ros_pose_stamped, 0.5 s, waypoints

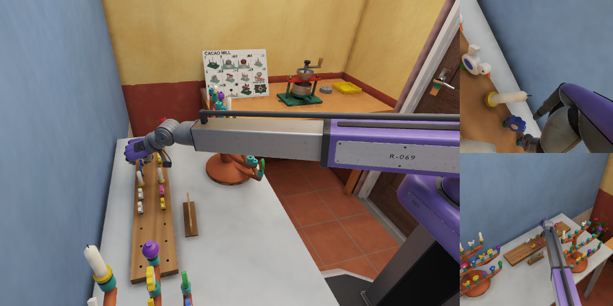R 858 -478 891, 7 -54 -84, 100 8 3, 11, tips 15 27 122, 15 69 123, 6 36 87, -8 31 79, -18 32 71. Base. Camera 683 267 1468, -17 -78 -60, -98 18 4
pose: {position: {x: 0.8579, y: -0.4784, z: 0.8912}, orientation: {x: 0.654, y: 0.702, z: -0.179, w: 0.218}}
gripper: {position: 0.0108}
thumb: {thumb_x: 0.0152, thumb_y: 0.0267, thumb_z: 0.1219}
index: {index_x: 0.0148, index_y: 0.0687, index_z: 0.1229}
middle: {middle_x: 0.0062, middle_y: 0.0362, middle_z: 0.0866}
ring: {ring_x: -0.0083, ring_y: 0.0314, ring_z: 0.0785}
little: {little_x: -0.0184, little_y: 0.0320, little_z: 0.0707}
base: {forward: 0.0000, left: 0.0000, turn_left: 0.000}

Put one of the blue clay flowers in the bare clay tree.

pose: {position: {x: 0.8579, y: -0.4765, z: 0.8611}, orientation: {x: 0.654, y: 0.702, z: -0.179, w: 0.218}}
gripper: {position: 0.0028}
thumb: {thumb_x: 0.0153, thumb_y: 0.0331, thumb_z: 0.1219}
index: {index_x: 0.0156, index_y: 0.0653, index_z: 0.1222}
middle: {middle_x: 0.0061, middle_y: 0.0363, middle_z: 0.0858}
ring: {ring_x: -0.0082, ring_y: 0.0313, ring_z: 0.0782}
little: {little_x: -0.0180, little_y: 0.0323, little_z: 0.0703}
base: {forward: -0.0001, left: 0.0003, turn_left: 0.000}
